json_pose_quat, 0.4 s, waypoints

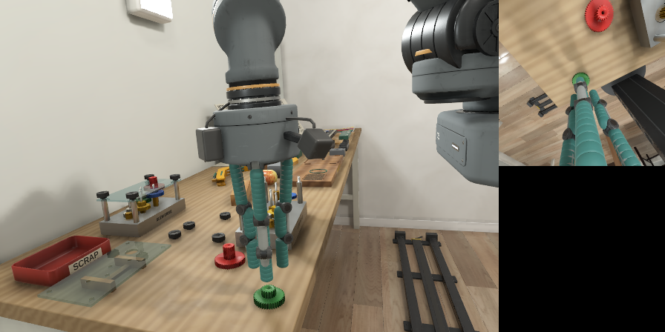R 399 262 857, 0 0 -100, 24 -97 0, 29. Base. Camera 268 638 1062, 35 -92 -19, -94 -34 -8
{"arm": {"position": [0.399, 0.262, 0.857], "rotation": [0.002, 0.993, 0.121, 0.000], "gripper": 0.029}, "base": [0.000, 0.000, 0.000]}

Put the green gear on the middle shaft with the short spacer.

{"arm": {"position": [0.400, 0.262, 0.822], "rotation": [0.001, 0.993, 0.121, 0.001]}}
